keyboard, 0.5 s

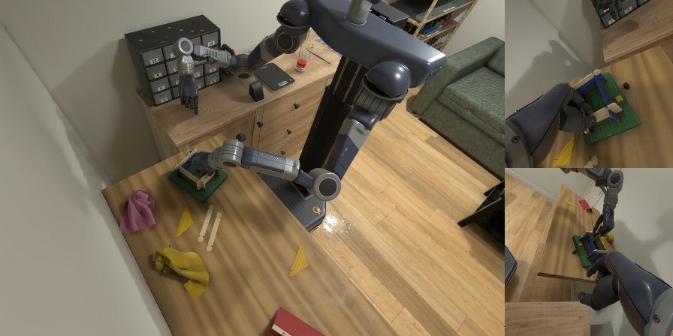R -181 771 836, 4 99 -15, 23 -16 -96, 21, tips 15 22 124, 15 72 126, 6 43 74, -10 40 66, -21 39 60. L -102 809 540, 0 100 0, 86 0 -51, 0, tips 15 -38 125, 16 -54 126, 6 -44 74, -10 -41 66, -21 -39 59. Base. Camera 904, 7 82 57, 100 -8 0

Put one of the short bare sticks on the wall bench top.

R> x1 L> a1 r6 middle 0 0 -2 ring 0 0 -2 little 0 0 -2
